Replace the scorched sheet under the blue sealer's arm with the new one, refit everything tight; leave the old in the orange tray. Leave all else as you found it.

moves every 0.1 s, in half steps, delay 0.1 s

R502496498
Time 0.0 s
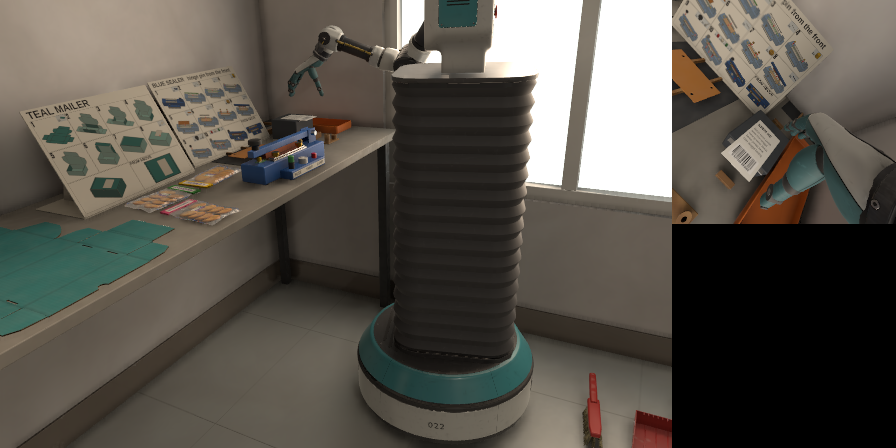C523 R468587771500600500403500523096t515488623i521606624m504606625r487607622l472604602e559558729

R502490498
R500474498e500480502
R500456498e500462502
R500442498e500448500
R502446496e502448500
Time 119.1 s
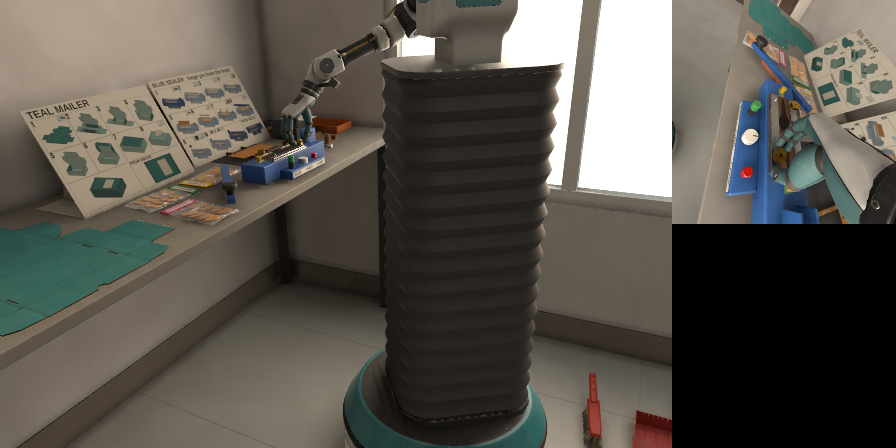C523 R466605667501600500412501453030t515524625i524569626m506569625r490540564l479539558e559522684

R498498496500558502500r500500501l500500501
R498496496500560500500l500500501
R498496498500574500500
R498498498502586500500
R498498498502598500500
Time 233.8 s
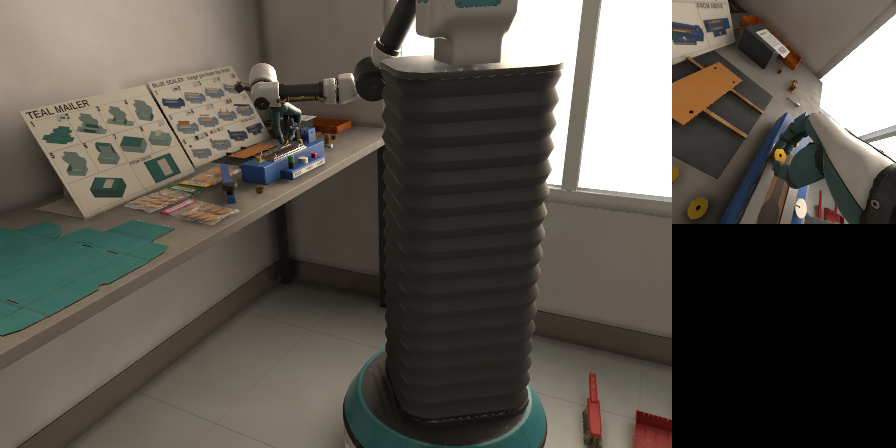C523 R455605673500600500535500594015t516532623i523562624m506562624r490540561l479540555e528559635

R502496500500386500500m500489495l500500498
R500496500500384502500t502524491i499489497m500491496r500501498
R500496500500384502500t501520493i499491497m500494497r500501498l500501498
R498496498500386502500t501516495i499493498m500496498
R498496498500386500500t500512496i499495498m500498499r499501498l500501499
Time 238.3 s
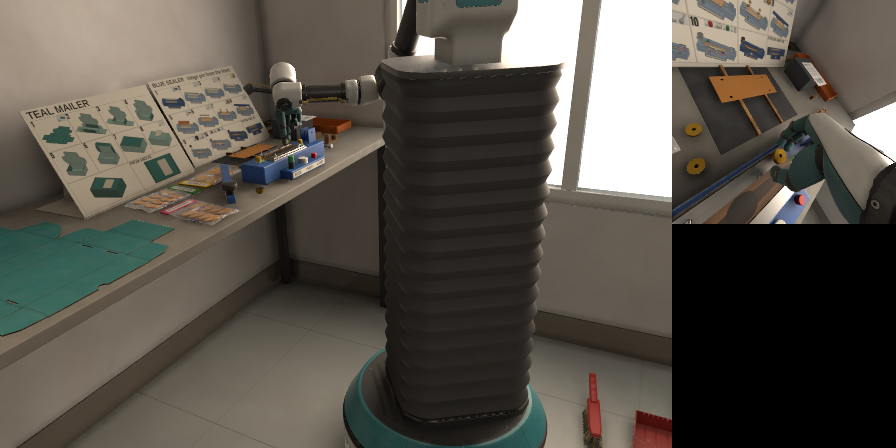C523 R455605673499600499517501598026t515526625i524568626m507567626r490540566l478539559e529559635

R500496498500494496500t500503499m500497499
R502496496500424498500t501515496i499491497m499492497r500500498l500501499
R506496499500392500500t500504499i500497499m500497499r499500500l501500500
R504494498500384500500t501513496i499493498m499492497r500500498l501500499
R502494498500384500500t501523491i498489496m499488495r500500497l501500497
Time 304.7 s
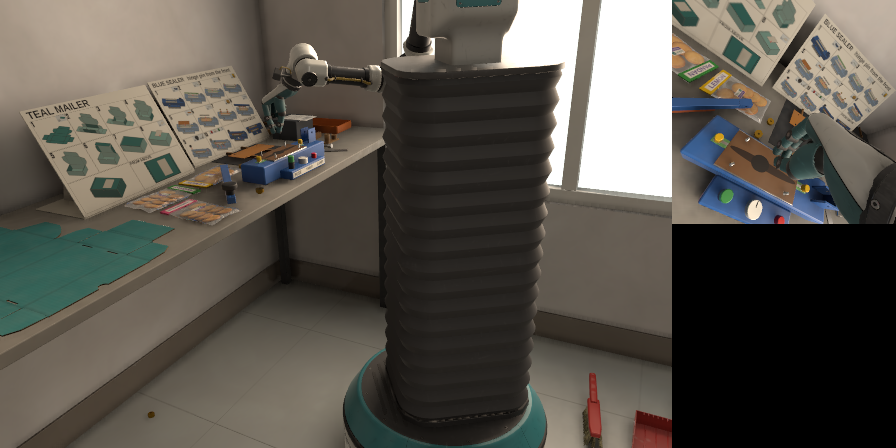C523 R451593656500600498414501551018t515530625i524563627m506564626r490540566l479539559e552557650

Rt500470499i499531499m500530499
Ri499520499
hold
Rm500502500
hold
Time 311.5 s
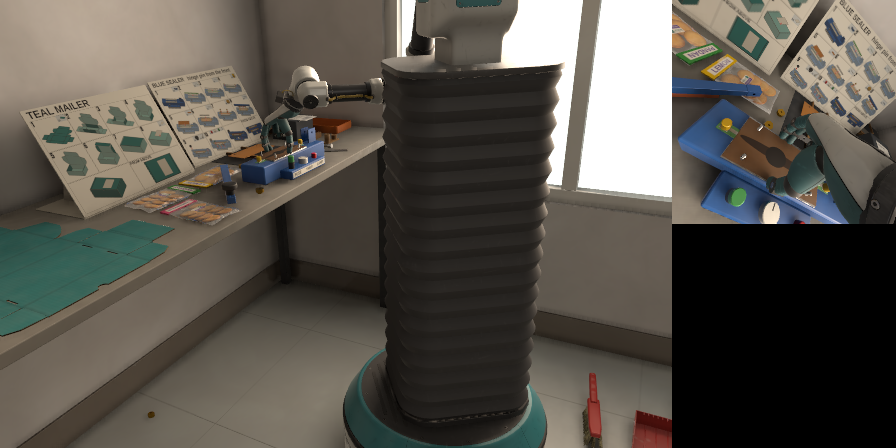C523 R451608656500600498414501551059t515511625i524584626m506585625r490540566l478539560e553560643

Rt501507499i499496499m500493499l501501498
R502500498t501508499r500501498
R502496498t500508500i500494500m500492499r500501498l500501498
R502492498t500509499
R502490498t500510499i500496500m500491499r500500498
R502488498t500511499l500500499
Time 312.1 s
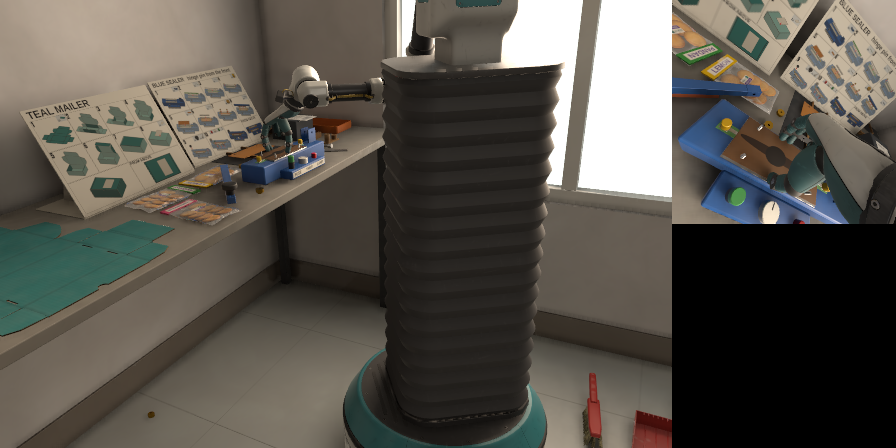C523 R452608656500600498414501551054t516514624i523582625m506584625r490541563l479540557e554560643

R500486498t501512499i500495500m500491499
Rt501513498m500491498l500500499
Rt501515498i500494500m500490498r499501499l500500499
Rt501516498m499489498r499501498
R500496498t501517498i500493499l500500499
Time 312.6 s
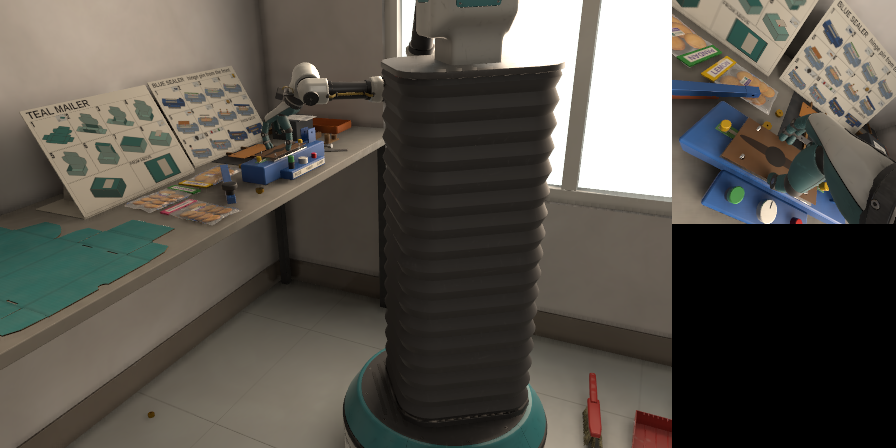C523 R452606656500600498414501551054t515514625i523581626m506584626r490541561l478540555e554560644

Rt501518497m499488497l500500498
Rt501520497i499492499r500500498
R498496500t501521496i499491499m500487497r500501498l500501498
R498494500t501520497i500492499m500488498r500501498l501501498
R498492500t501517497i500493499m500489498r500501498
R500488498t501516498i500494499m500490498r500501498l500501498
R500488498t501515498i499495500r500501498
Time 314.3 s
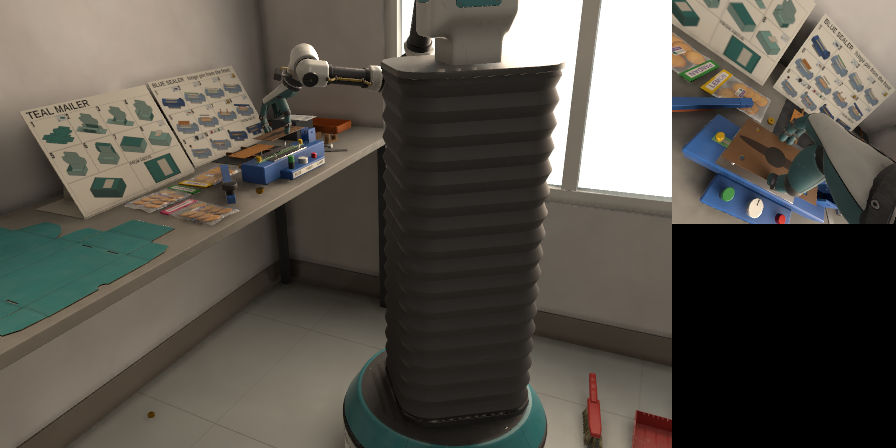C523 R452593656500600498414501551054t515513625i523580626m507583625r490543556l478542551e552557650

B500499500
B499496501
B497491503
B495486504
B494481504
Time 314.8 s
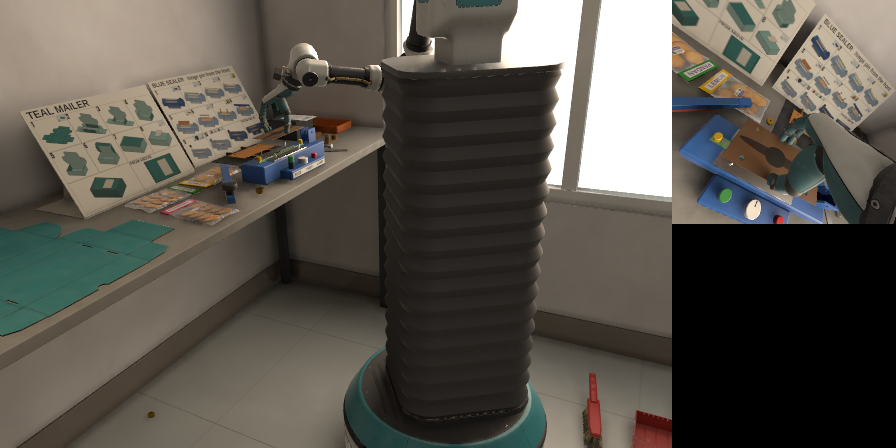C523 R451593658501600498414501551054t515513625i523580626m507583625r490543556l478542551e553557654

B493477505
B492473507
B490469508
B489467508
B489464509
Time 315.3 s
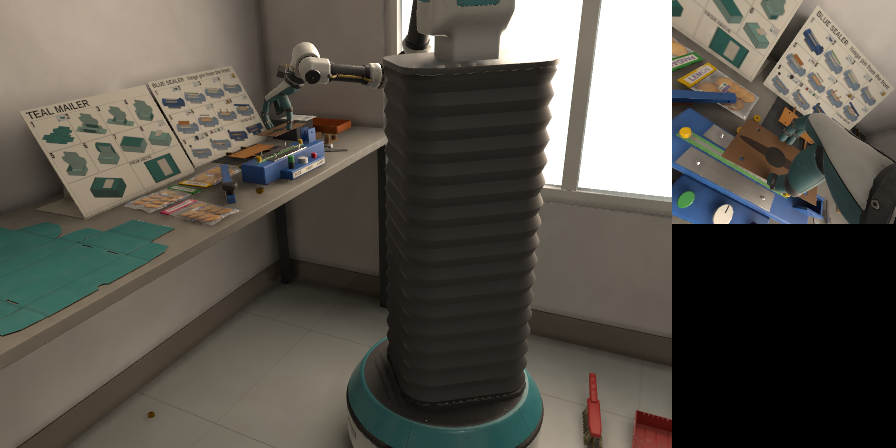C523 R452593672501600498412501548054t515513625i523580626m507583625r490543556l478542551e553557670

B489461510
B488459510
B487459510
B487458510
B487458510
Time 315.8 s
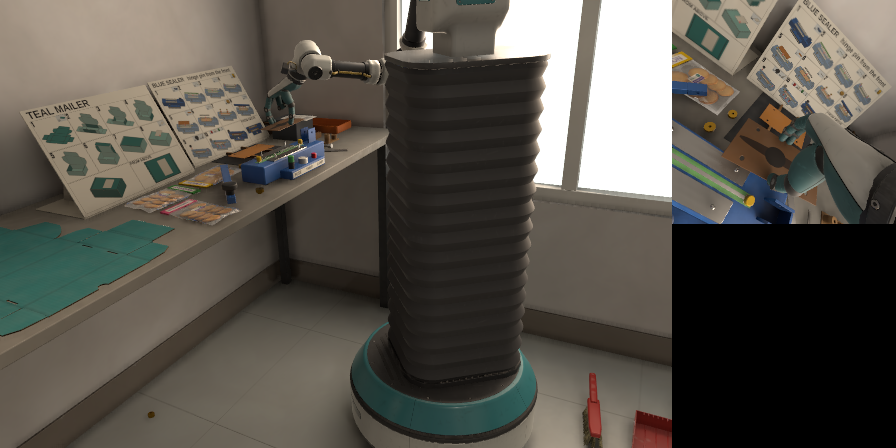C523 R452593691501600498411501545054t515513625i523580626m507583625r490543556l478542551e553557692

B487459510
B487459510
B488461510
B489463510
B490466509
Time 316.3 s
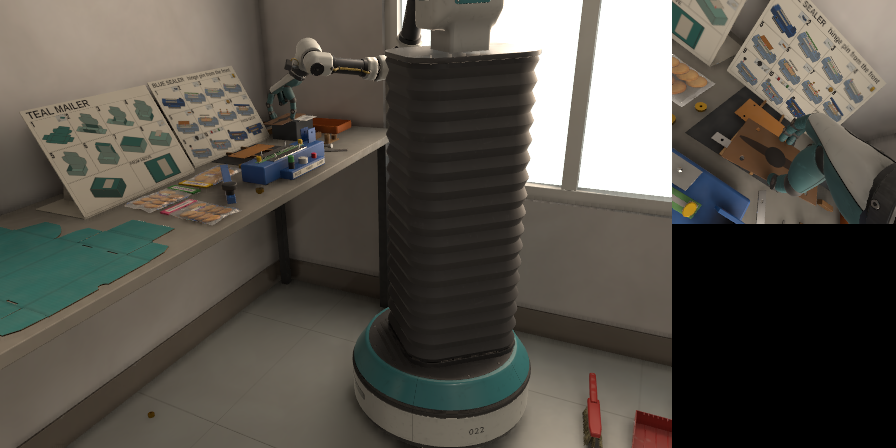C523 R451593707501600498409501542054t515513625i523580626m507583625r490543556l478542551e552557710

B490470507
B491473506
B493476506
B494481505
B495485504
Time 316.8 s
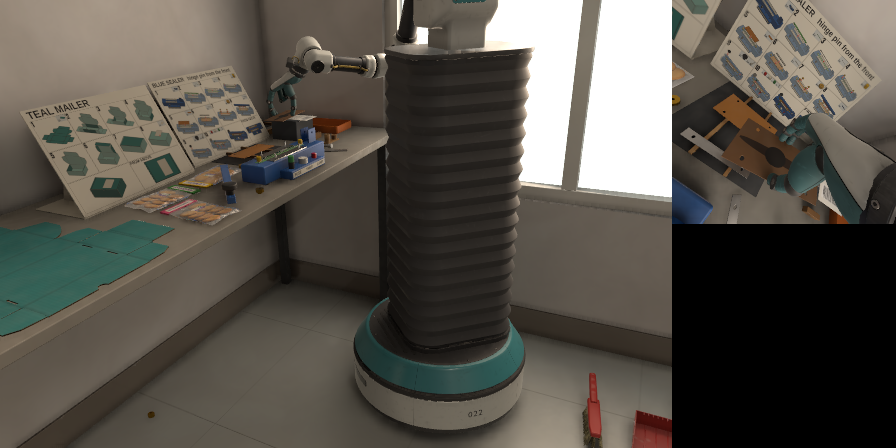C523 R450593720501600498408501539054t515513625i523580626m507583625r490543556l478542551e551557726

B497490503
B499495501
hold
hold
hold
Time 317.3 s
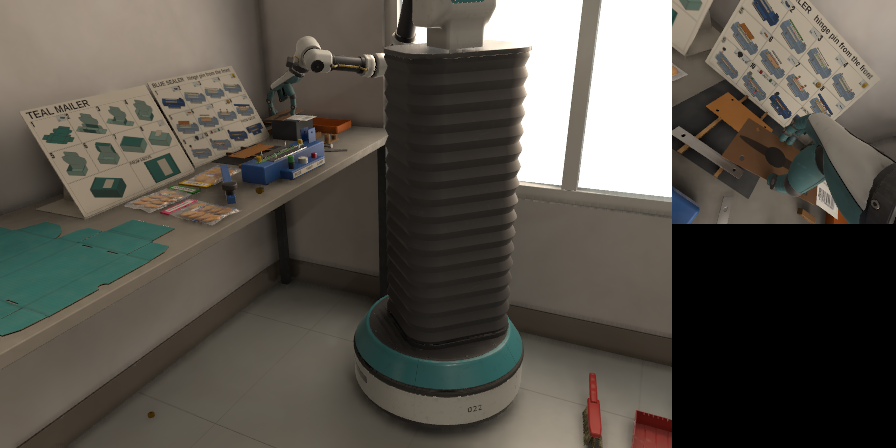C523 R450593723501600498408501539054t515513625i523580626m507583625r490543556l478542551e551557731

hold
hold
R507498515500510500500
R511500529500520500500
R516500544500528500500
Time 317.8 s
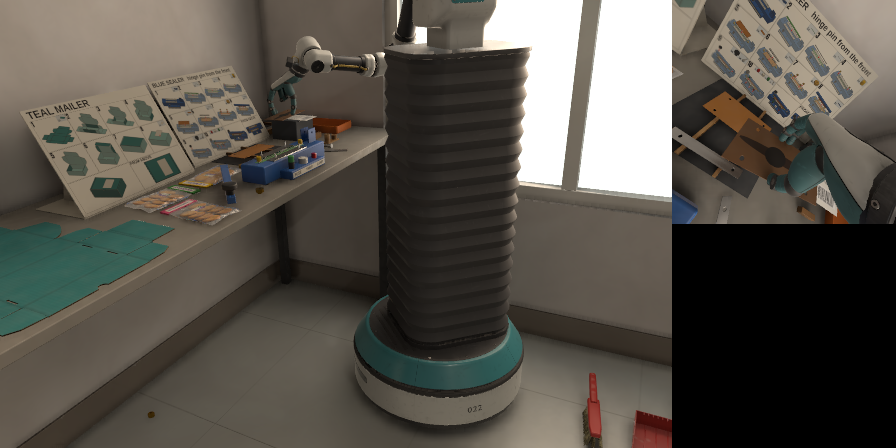C523 R451593726501600498410501544054t515513625i523580626m507583625r490543556l478542551e551556733

R519502550502532500500
R521502554502534500500
R521504554500534500500
R521504554500534500500
R521502552502532500500
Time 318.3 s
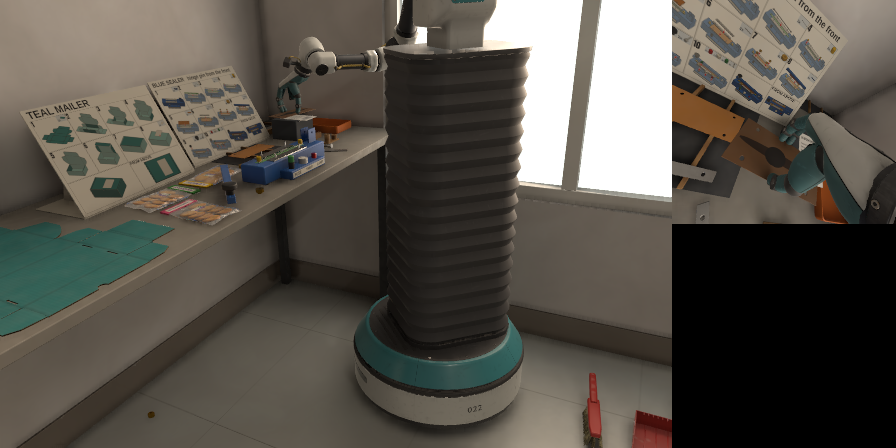C523 R456595740500600498427501568054t515513625i523580626m507583625r490543556l478542551e554550742

R519500552502532500500
R519502552502534498500
R519502554500534498500
R519502554500534500500
R519502554500534500500
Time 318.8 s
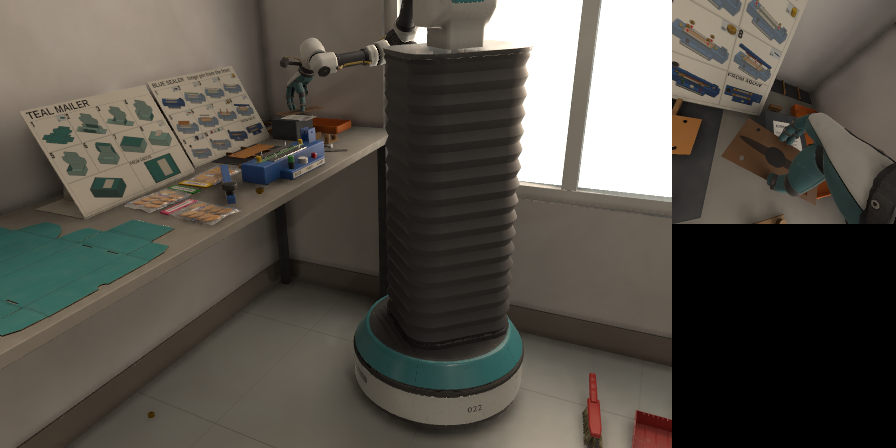C523 R461596753499600498449501586054t515513625i523580626m507583625r490543556l478542551e554543750

R521502554502534500500
R519500554502534498500
R521502554502534498500
R519502554500534500500
R519502552500532500500
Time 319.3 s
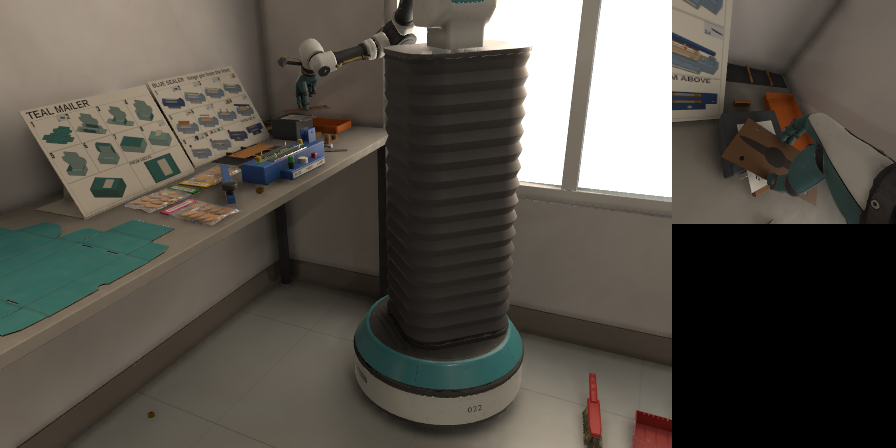C523 R466597768499600499477501597054t515513625i523580626m507583625r490543556l478542551e553537756

R519500552500532500500
R519502554502534498500
R519502554502534498500
R519502554500534498500
R519500554500534500500
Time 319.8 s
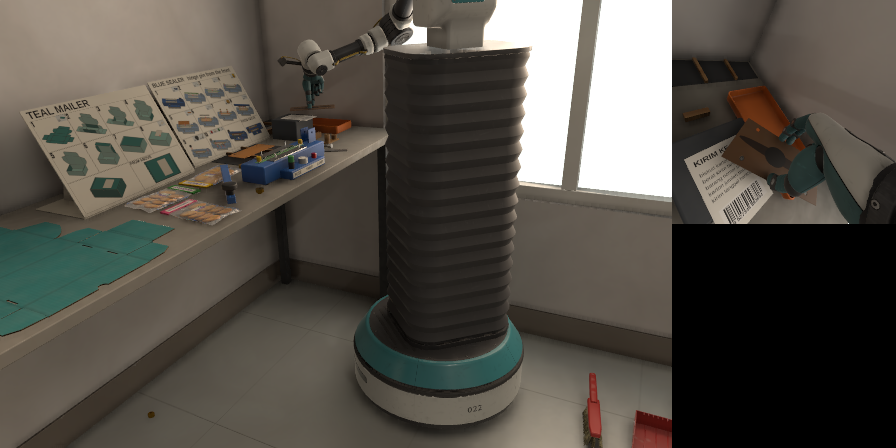C523 R471599781500600499505501600054t515513625i523580626m507583625r490543556l478542551e550531760

R519500554500534500500
R519500552502534500500
R519500552502532498500
R519500550500532498500
R518504546500530500500
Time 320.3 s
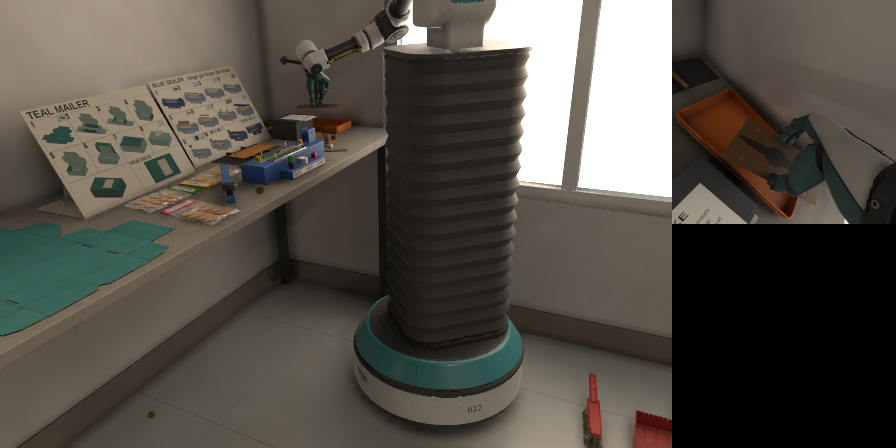C523 R476600795500600500534500594054t515513625i523580626m507583625r490543556l478542551e546529760

R515514538500524500500
R512528525502516500500
R507530513502508500500
R504526502
R502514498
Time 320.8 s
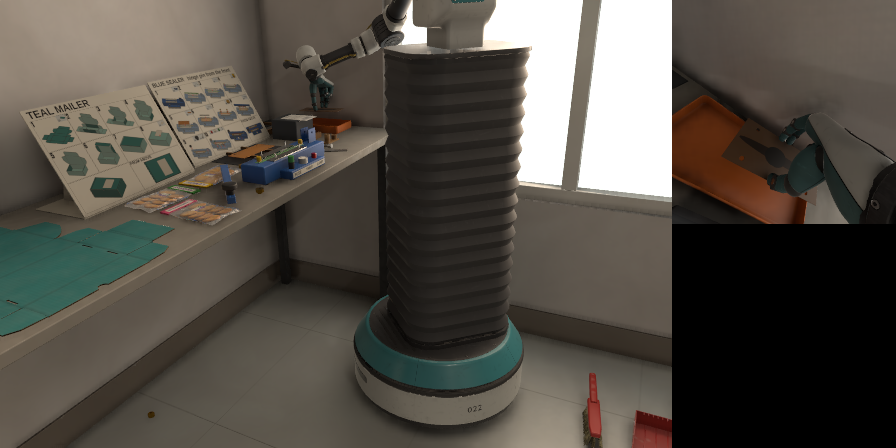C523 R478606801500600500546500589054t515513625i523580626m507583625r490543556l478542551e543535756

R500504498
hold
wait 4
R502494496
hold
hold
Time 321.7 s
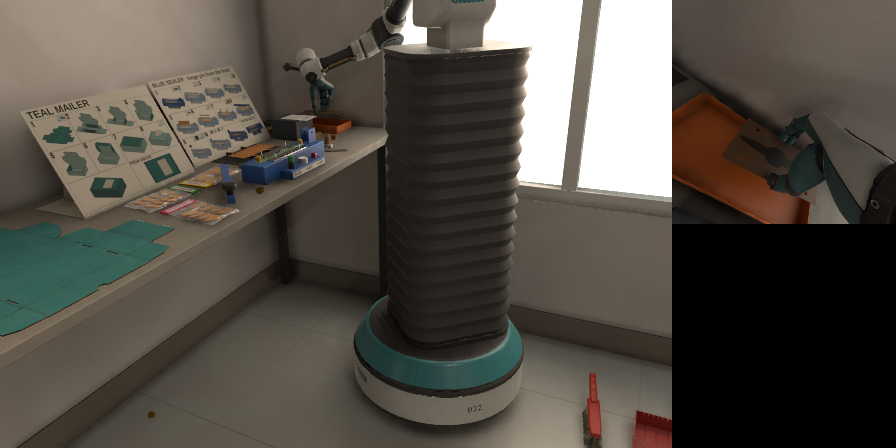C523 R478607801499600500545500589054t515513625i523580626m507583625r490543556l478542551e543536755

hold
hold
R500496498500502500500
hold
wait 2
R497510488500502500500
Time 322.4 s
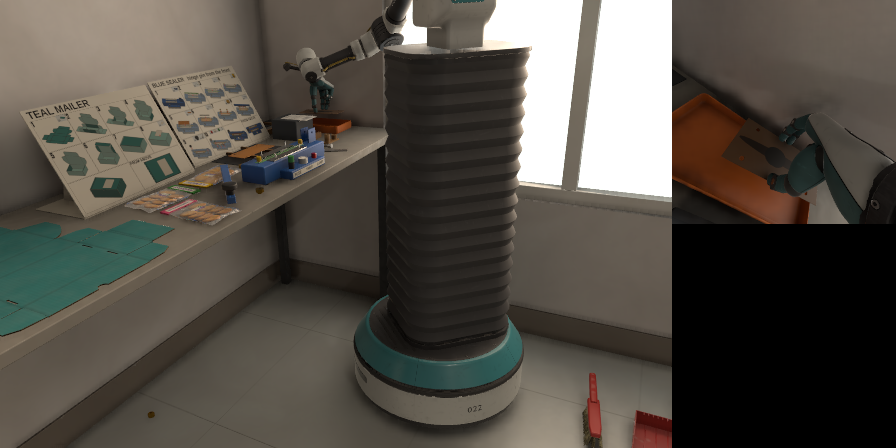C523 R478607801499600500546500589054t515513625i523580626m507583625r490543556l478542551e542536755

R492524479500504500500
R492538479500504500500
R495544486500504500500
R499544492
R499538494
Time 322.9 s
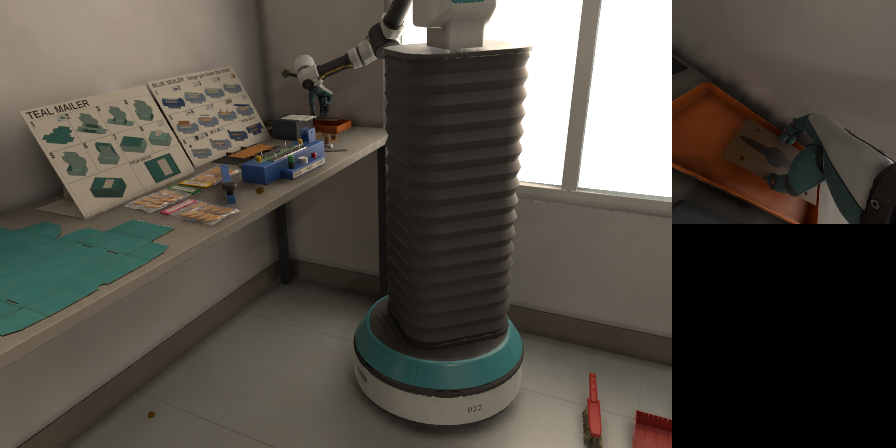C523 R477616798500600499549501587054t515513625i523580626m507583625r490543556l478542551e537543746

R500528496
R500520498t501511499i500497500m499493499
R502508498t500507499i500499500m499495499r500499502l500499501
Rt500499500i501504500m500501500r500496504l501498505
Rt500494500i501507500m500504500r500498508
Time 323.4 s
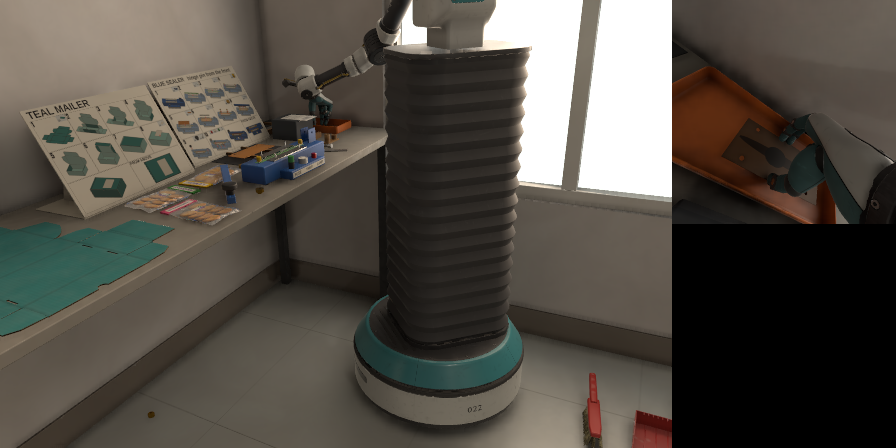C523 R477622798500600500549501587054t515513624i523581626m506583625r490542557l478541552e535546742

R500496498t500493500m500505500r500499507
Rr500500505l500500502
Rl500500502
Rr500500502
Rl500500502
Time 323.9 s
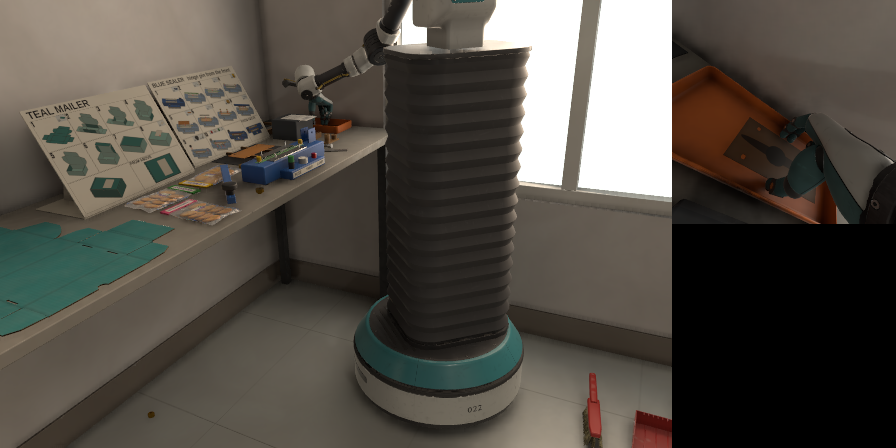C523 R477622798499600500549501587066t515506624i524587626m506588625r490540566l478540558e534546742

hold
hold
R502478498
R502460498l501499501
R502444500
R502440498t500494500i500507500m500506500
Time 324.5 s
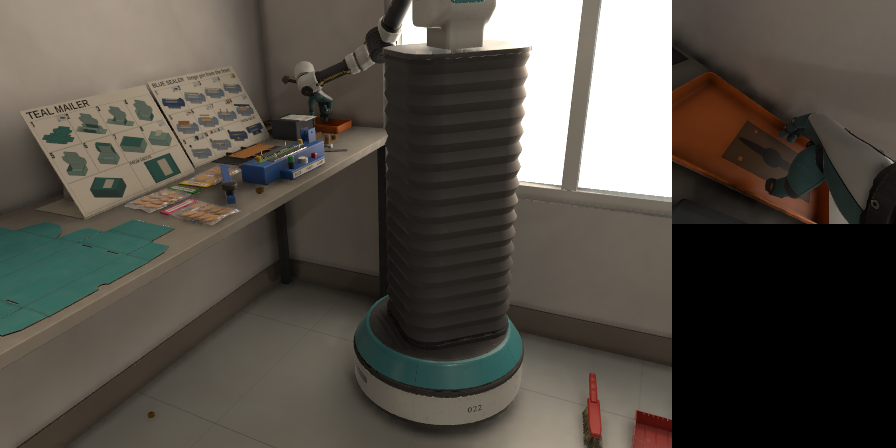C523 R477616798499600500549500587067t515506624i524587626m506588625r490540566l479539559e538543746

R502440498
R502446498
R500458498
R500470496
R500484496
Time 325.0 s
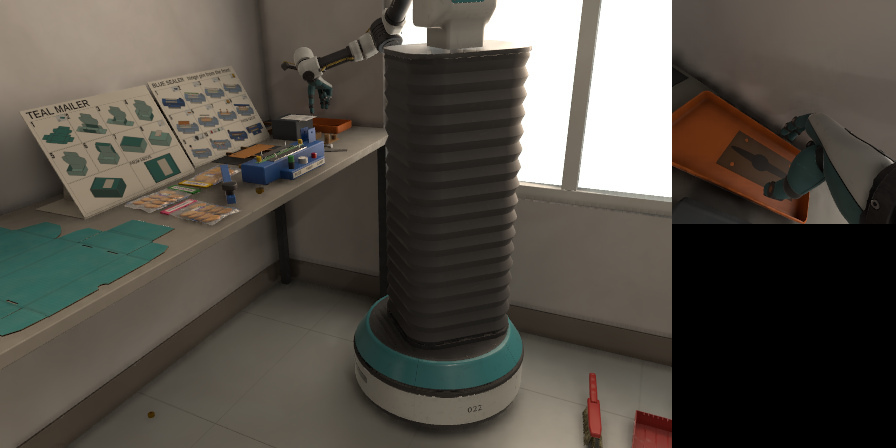C523 R477605798499600500549501587079t515500624i524594626m506594625r490540566l479539560e542536754

hold
hold
R499480494500498500500
R495466487500494500500
R488466479500490500500
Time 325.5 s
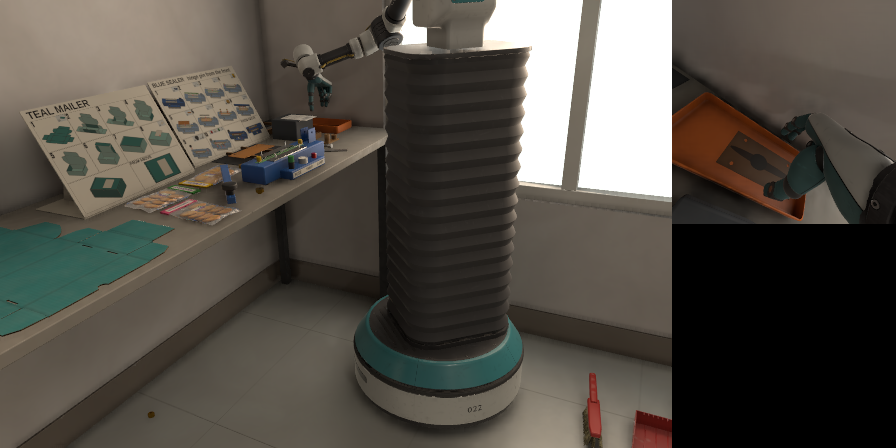C523 R476602797499600500547500588079t515500624i524594626m506594625r490540566l479539560e543533757

R481480466500484500500
R469490449500474498500
R458496432500466500500
R448498415500458500500
R441500404500452500500
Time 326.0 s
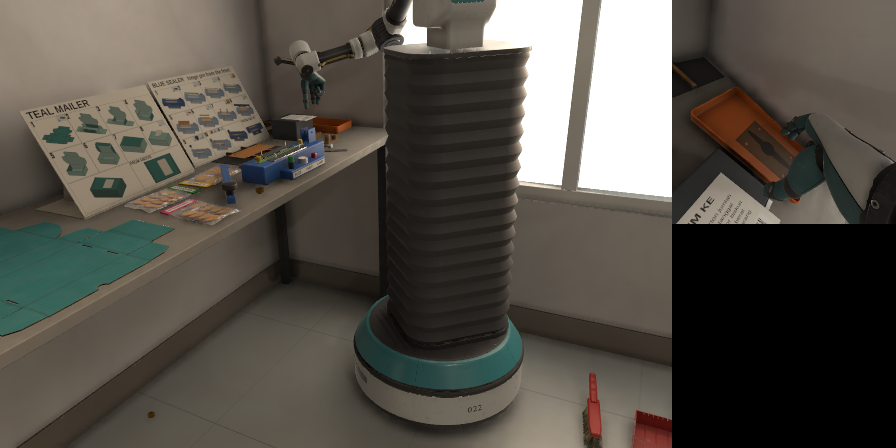C523 R468599784500600500525500597079t515500624i524594626m506594625r490540566l479539560e542539752

R435500396500448500500
R432498391500446502500
R434498391500446502500
R434498391500446502500
R436498392500446500500
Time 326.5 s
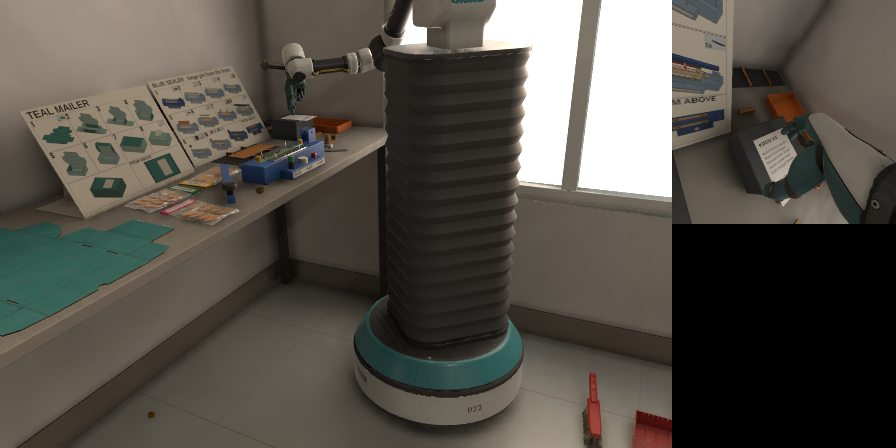C523 R451600758500600499479501598079t515500624i524594626m506594625r490540566l479539560e538553734

R436498392500446500500
R435498394500446500500
R435500396500446502500
R437498398500446502500
R441500402500448502500
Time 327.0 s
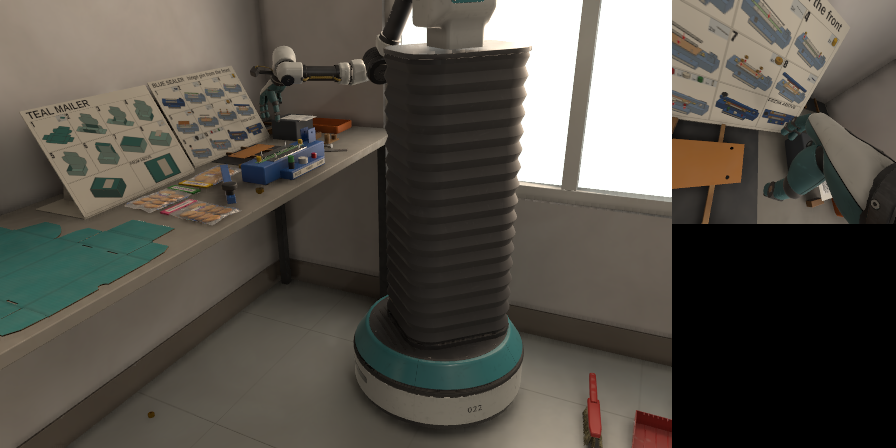C523 R434600732501600500437501578079t515500624i524594626m506594625r490540566l479539560e531559714

R448498413500456502500
R455500426500462500500
R464508438500468500500
R469520447500474502500
R479538464500482502500
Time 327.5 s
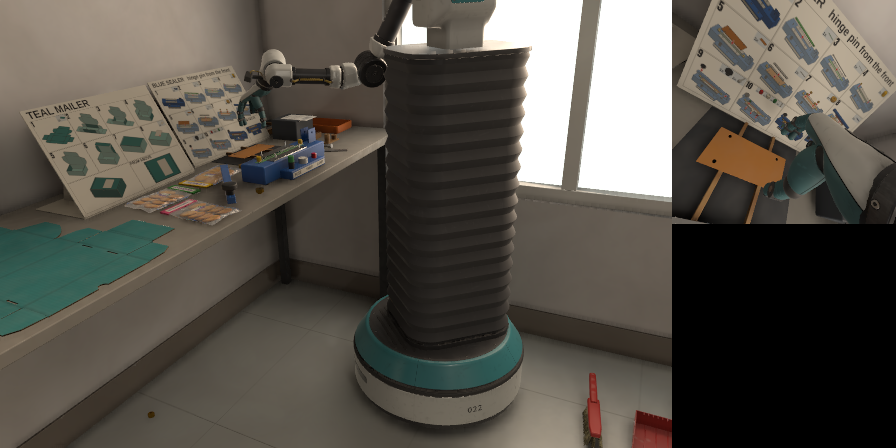C523 R423602714500600500416500554079t515500624i524594626m506594625r490540566l479539560e524559703

R488548477498488502500
R497544490
R501532494
R502516498
hold
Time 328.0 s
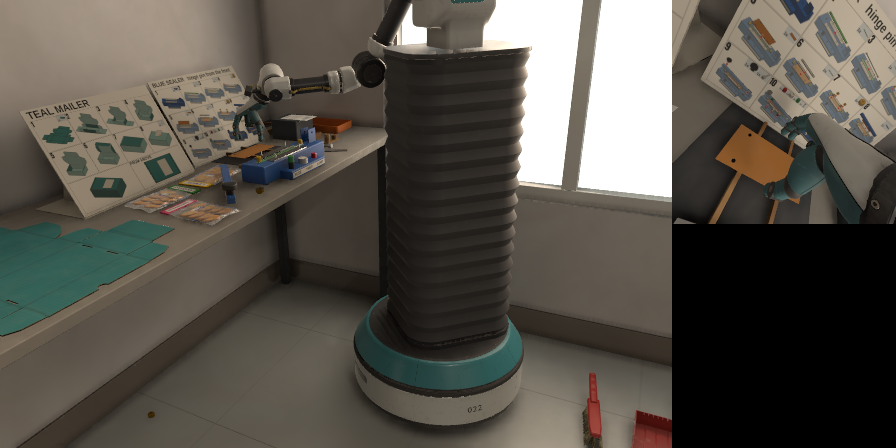C523 R421612711500600499413500549079t515500624i524594626m506594625r490540566l479539560e523559700

hold
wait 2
R504496500
R504496502
hold
hold
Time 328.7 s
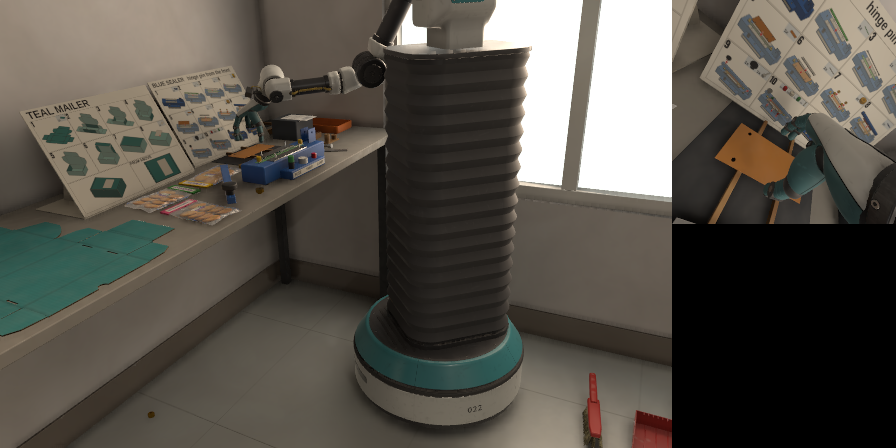C523 R421612711500600499413500549079t515500624i524594626m506594625r490540566l479539560e523559700

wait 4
R501510492
R501524488
R503530490
R502528496
R502522498
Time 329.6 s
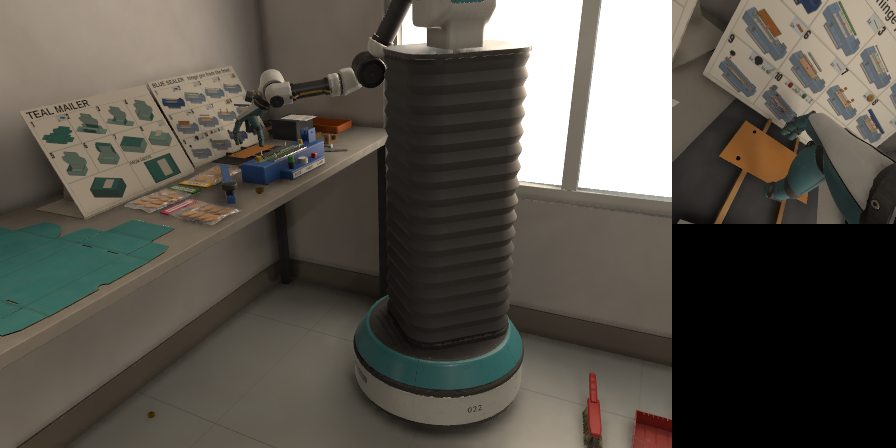C523 R421617710500600499413500549079t515500624i524594626m506594625r490540566l479539560e523559698

R502516498
R502508498
hold
hold
Rt500505500i500496500m500495500
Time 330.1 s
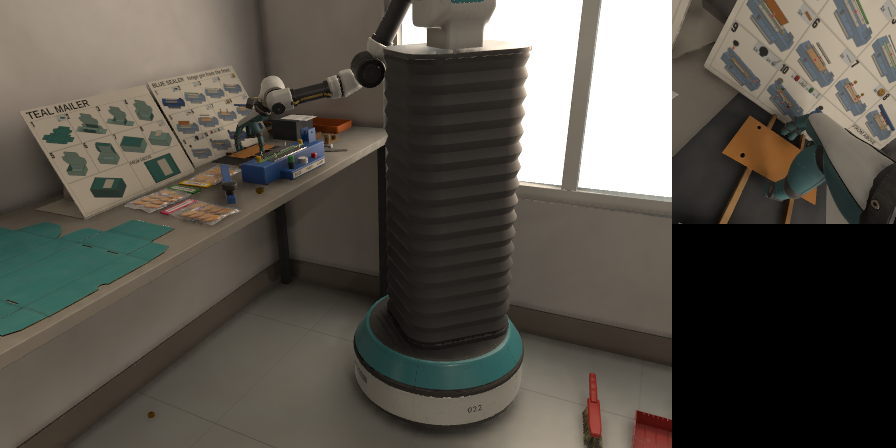C523 R421621710500600499413500549079t515500624i524594626m506594625r490540566l479539560e522559698

hold
Ri500496500m500495500
Rt500504500i500496500m500495500
Rt500504500i500496500m500495500
Rt500504500i500496500m500495500
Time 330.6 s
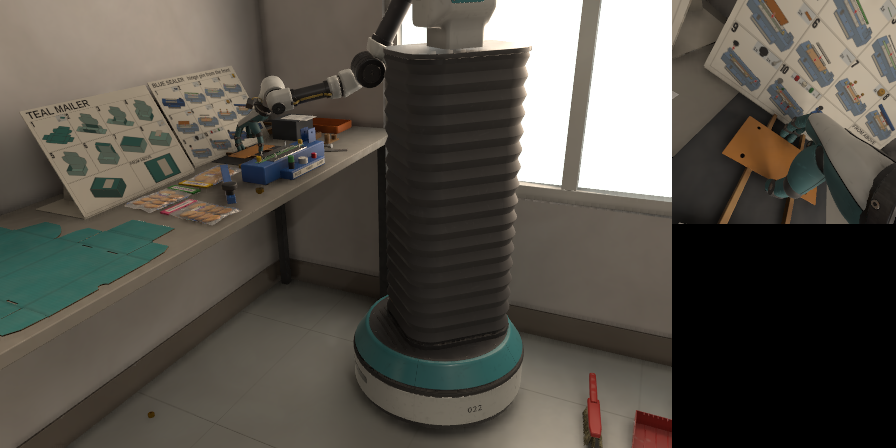C523 R421621710500600499413500549066t515506624i524588626m506587625r490540566l479539560e522559698

Rt500504500i500496500m500495500
Rt500499500i500496500m500501500
Ri500496500
Ri500496500m500502500
Ri500495500
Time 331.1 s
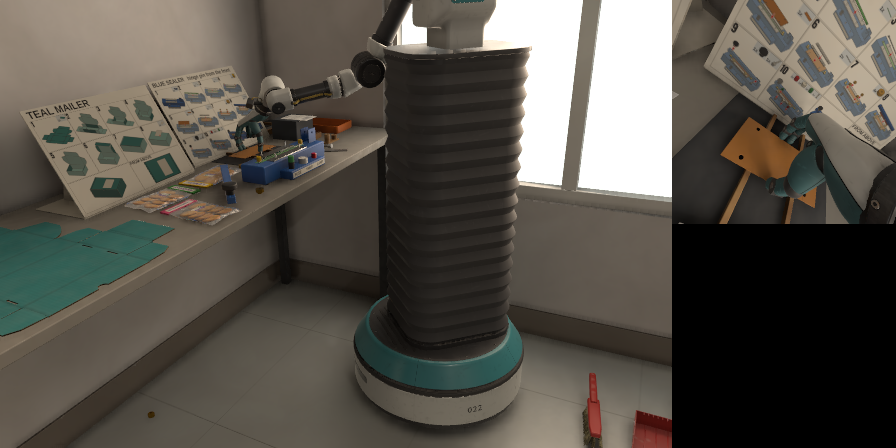C523 R421621710500600499413500549063t515507624i524583626m506586625r490540566l479539560e522559698

Ri500495500
Ri500495500
R502496498i500495500
Ri500495500
R502494498i500494500
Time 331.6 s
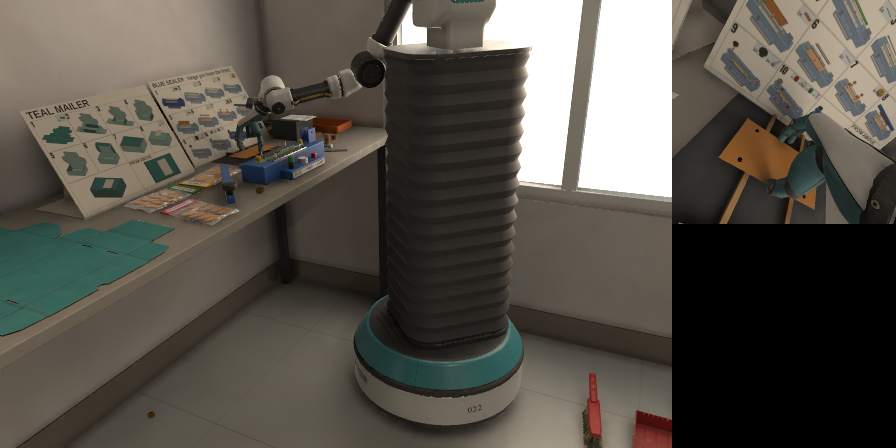C523 R421620710500600499413500549061t515506624i524577626m506586625r490540566l479539560e522559698

Ri500494500
R500492498i500494500
R500492498i500494500
R500486498i500494500
R502480498i500494500
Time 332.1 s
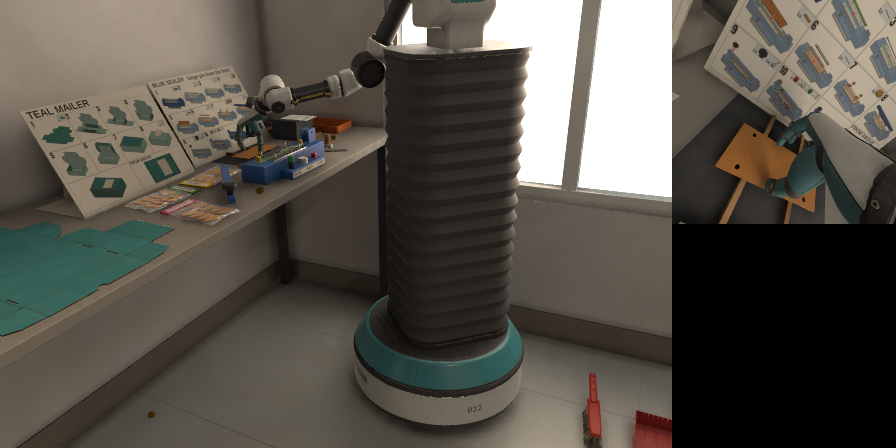C523 R421619710500600499413500549056t515506624i524568626m506586625r490540566l479539560e523559698

R502470498i500494500
R502460500i500494500
R500460500i500494500
R502470498i500493500
R502484498i500493500
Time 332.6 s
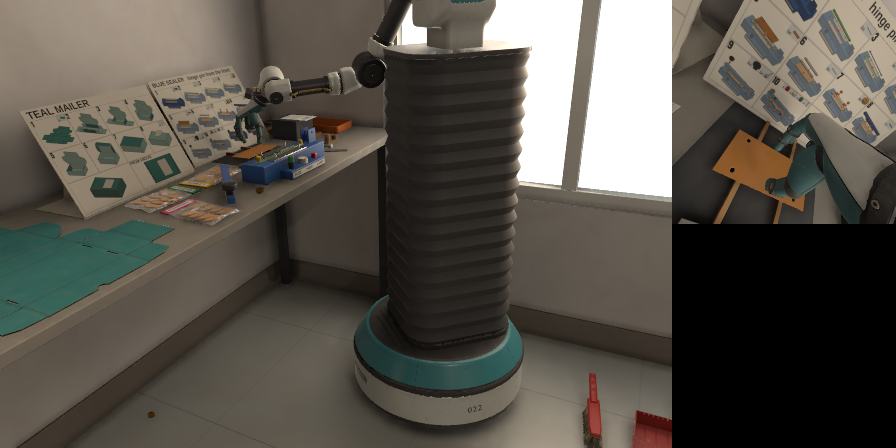C523 R421612710500600499413500549051t515506624i524558626m506586625r490540566l479539560e523559699

R502490498i499493499
Rt500504500i499498499m500499500
Rt500510500i499497499m500495500r500500498l500500499
Rt500506500i500498500r500500499l500500501
Rt500507500m500495500l500500501
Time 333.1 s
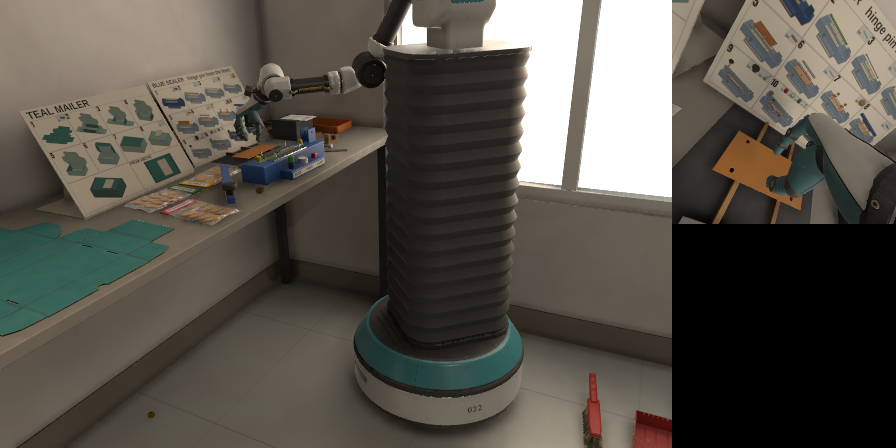C523 R421611710500600499413500549041t515512625i523552625m506583625r490540566l479539559e523559699

Rt500506500m500495500r500500501l500500501
Rt500506500m500495500
Rt500506500m500495500
Rt500506500m500495500
Rt500506500m500495500
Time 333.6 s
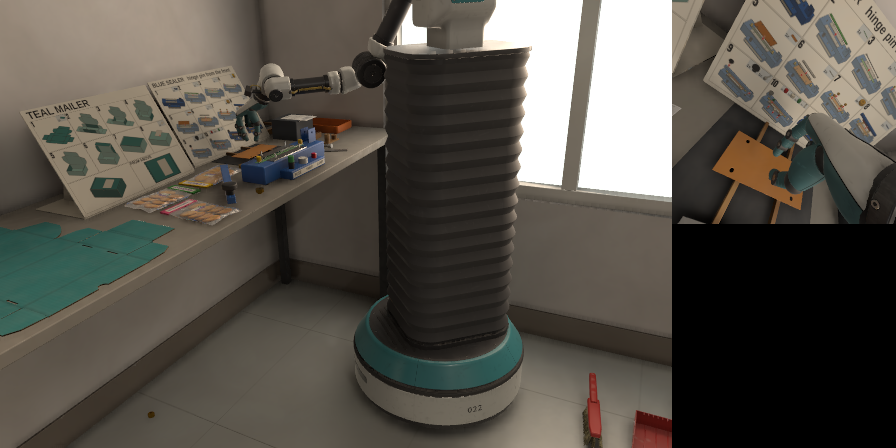C523 R421611710500600499413500549027t515521625i524551625m506575625r490540566l479539560e523559699

Rt500506500m500495500
R502488498t500506500m500495500
R502476498t499503500i500501501m500494500
R506472499502498500500t499489500i501524501m500508500
R514480495502496500500t500476500i501537500m500521500
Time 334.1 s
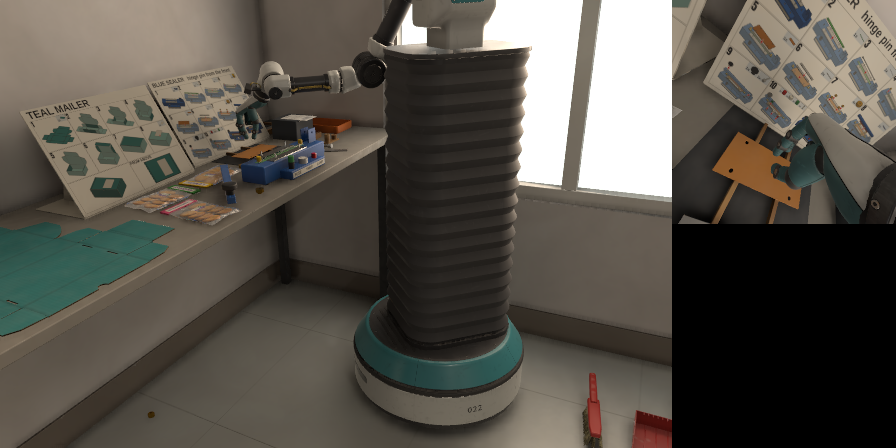C523 R421608710500600500413500549021t515526625i524555627m506569625r490540566l479539560e524559700

R519496494500494500500t500474500i501533500m500525500
R517512494500494500500i499524498
R510520497i499511499
R506522499500498500500
R502514498
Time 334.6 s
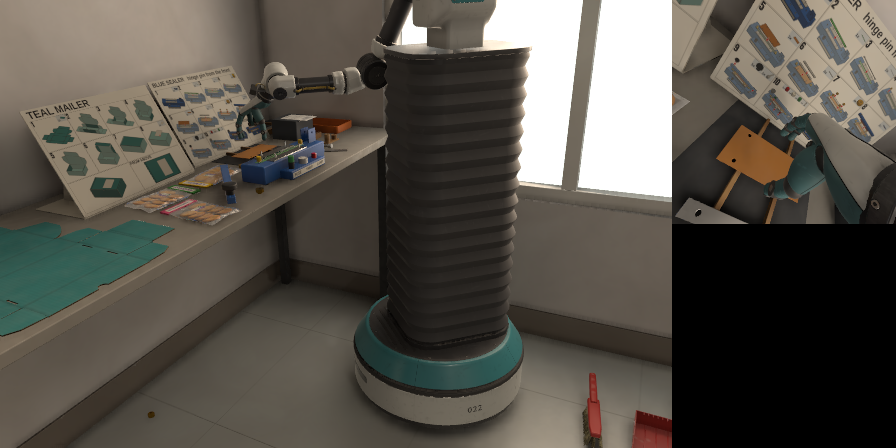C523 R424611709500600500411500546078t515500625i524593626m506594625r490540566l479539560e527560700

hold
hold
R502496498
hold
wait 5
R500512498
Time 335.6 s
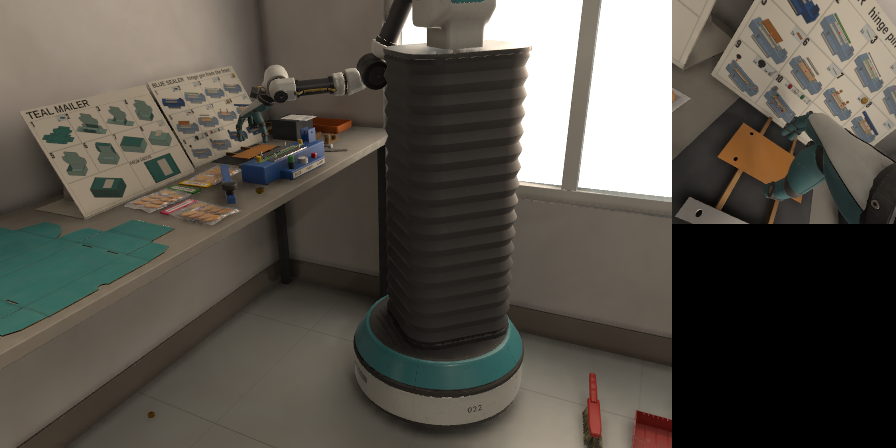C523 R424612709500600500411500546079t515500625i524593626m506594625r490540566l479539560e527561700

R500526498
R500532498
R502526498
R502520498500502500500
R502516498
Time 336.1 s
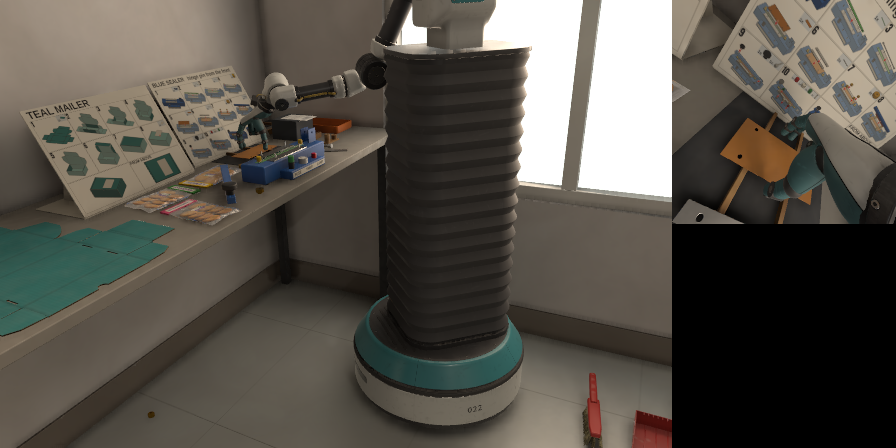C523 R424619709500600500411500546079t515500625i524593626m506594625r490540566l479539560e526560698

hold
R502500498
hold
Rt500504500i500496500m500495500
hold
Ri500496500m500495500
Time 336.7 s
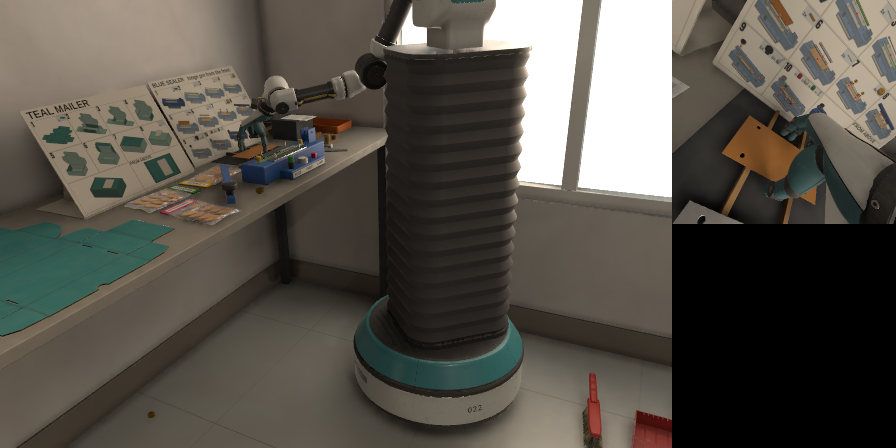C523 R424621709500600500412500547073t515502625i524590626m506590625r490540566l479539560e526560698

Rt500503500i500496500m500495500
Rt500503500i500496500m500495500
Rt500503500i500496500m500495500
Rt500503500i500496500m500495500
Rt500499500i500496500m501500500
Ri500496500m500501500
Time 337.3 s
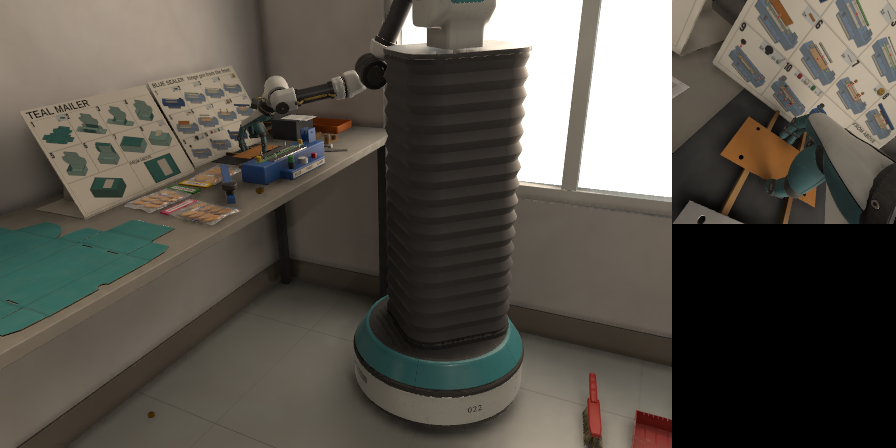C523 R424621709500600500412500547064t515505625i524584626m506584626r490540566l479539560e526560698

Ri500496500
Rt500503500i500499500m500497500l500500499
Rt500508500i500498500m500495499r500500498l500500498
Rt500510500i500498500m500495499r500500497l501500497
Rt500508500i500497500
R502496498t501508500i500495500m500495500r500500497l501500497
